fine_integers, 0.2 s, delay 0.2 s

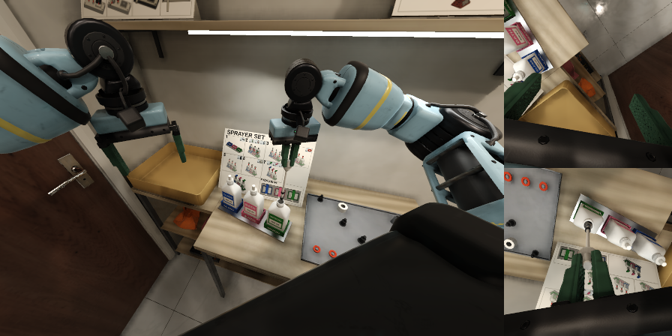R 418 -265 347, 0 0 -100, 22 98 0, 11. L 467 61 405, 0 0 -100, 0 100 0, 110. Base. Camera 109 -32 639, 71 -28 -65, -37 -93 0
41800,-26540,34724,-3446,-31201,-16,1053,46687,6071,40477,-15,31400,-36,11000,0,0,0

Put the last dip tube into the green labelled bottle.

42043,-26588,32185,-3438,-31209,-12,0,46707,6080,40464,-18,31404,-42,11000,-4,-6,0
